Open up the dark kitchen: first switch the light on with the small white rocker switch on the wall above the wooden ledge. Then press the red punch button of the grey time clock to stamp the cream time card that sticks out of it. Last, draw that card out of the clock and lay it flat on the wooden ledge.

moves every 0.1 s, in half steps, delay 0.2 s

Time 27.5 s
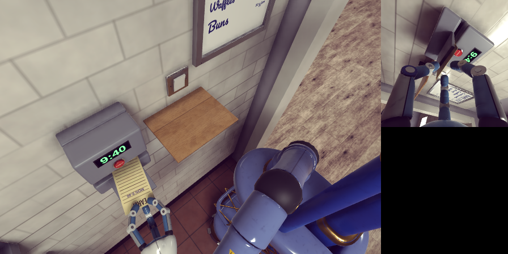C555 R468651288455500589501400501027t500479647i519511647m481511647e545618288

Rt500501500i499500500m501500500
R499500504i499500500m501500500
R497500509e503498497
R496500511t500502499i498499499m502499499e506498496
R495500509t500507497i492495496m508495496e506498494
R495500507t500503500i497498500m503498500e506498494
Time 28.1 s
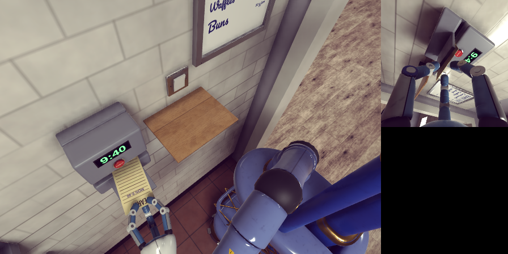C555 R467651290455500590501400500025t500480647i518511647m482511647e546618288

R498500506t500503499i496498499m504498499e506498494
R499500502t500497502i503502502m497502502
Rt500501500i499499500m501499500
Rt500507497i491495495m509494495
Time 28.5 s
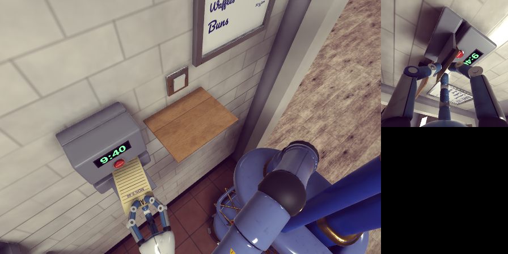C555 R466651291455500589501400500015t500484645i514508645m486508645e547617287

Rt500502501i499499501m501499501
Rt500502501i499499501m501499501
Rt500500502i501501503m499501503
Rt500504500i498499501m502499501
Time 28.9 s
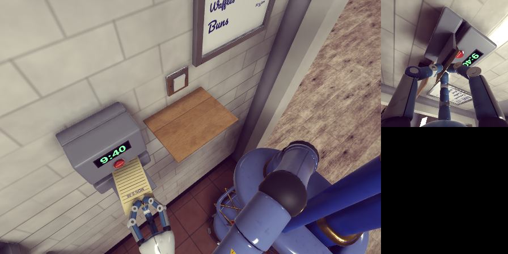C555 R466651291455500589501400501008t500487645i510506644m490506644e547617287

Rt500505500i497498500m503498500
Rt500505500i496498500m504498500
Rt500504500i496498500m504498500
Rt500499500i496498500m499500500
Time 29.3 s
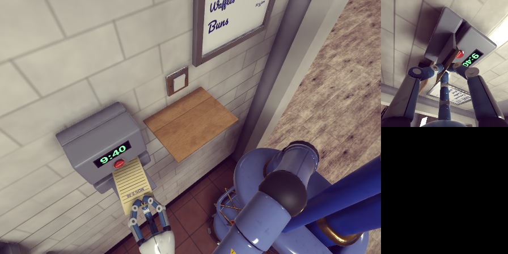C555 R466651291455500589501400501005t500490647i510506646m490505646e547617287

Ri495497500m499500500
Rt500504498i497497498m504497498
Rt500512494i488492492m514492492
Rt500519490i481488484m522487485
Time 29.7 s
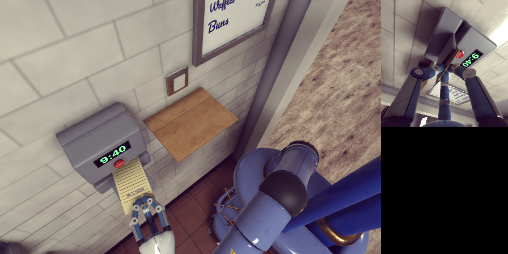C555 R466651291455500589501400501003t500489647i506505647m491505647e547617287

Rt500520488i478486481m523486482
Ri479487483
Ri479487483m522487483
hold
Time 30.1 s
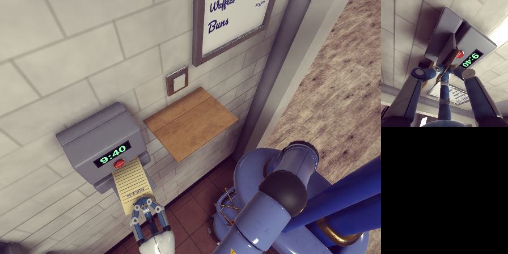C555 R466651291455500589501400501000t500493646i505504646m494504645e547617287

hold
R501498498
R501498496e508502490
R505500493e511504487
R506498489e511504487
R507498488e509504486
R507496486e512504485
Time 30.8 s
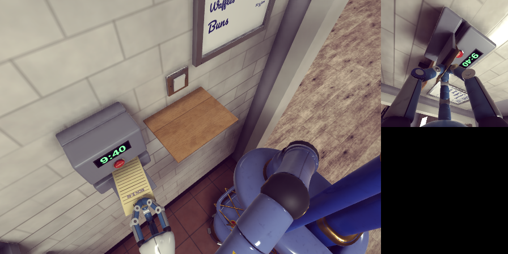C555 R467651290455500589501400501000t500493646i505504646m494504645e549618285

R510496484e514502486
R510496484500498500500e513500488
R510496484500496500500
R510496484500494500500
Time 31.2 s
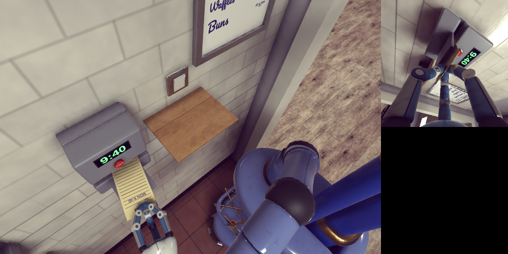C555 R468650287455500589501400501000t500493646i505504646m494504645e552618282

R510494484500494500500
R508494484500494500500
R507496486
R506496489500496500500
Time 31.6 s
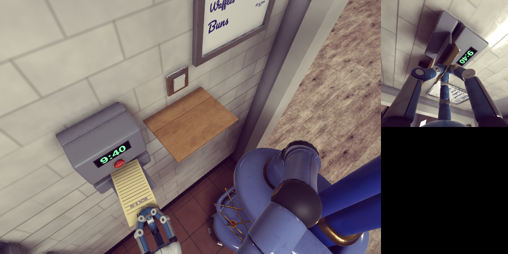C555 R470649283452500587501400501000t500493646i505504646m494504645e554617282

R505496491
R504496495500498500500e498498506
R501498496
hold
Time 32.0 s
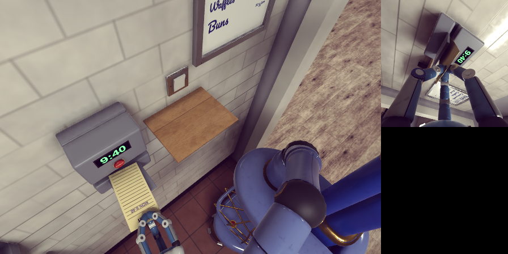C555 R472649281449500586501400501000t500493646i505504646m494504646e554617282

hold
hold
R508498503500496500500
R518498504500492500500e511476517
